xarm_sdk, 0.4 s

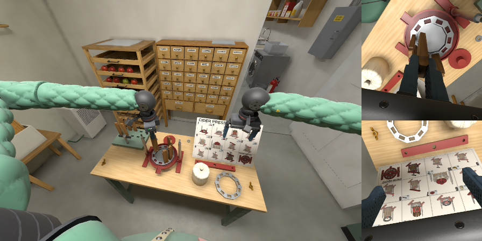R 568 -190 353, 0 0 -100, 0 100 0, 110. L 527 229 325, 0 0 -100, 90 44 0, 11. Camera 145 15 803, 73 13 -67, 17 -99 0
right.set_servo_cartesian([568.0, -190.0, 353.1, -179.9, -0.1, 179.9])
right.set_gripper_position(850)
left.set_servo_cartesian([526.7, 229.0, 325.5, -179.8, 0.1, 116.1])
left.set_gripper_position(85)

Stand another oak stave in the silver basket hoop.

right.set_servo_cartesian([567.8, -190.0, 353.1, -179.9, 0.0, 179.9])
left.set_servo_cartesian([519.5, 218.3, 261.2, -179.8, 0.0, 98.7])
left.set_gripper_position(0)
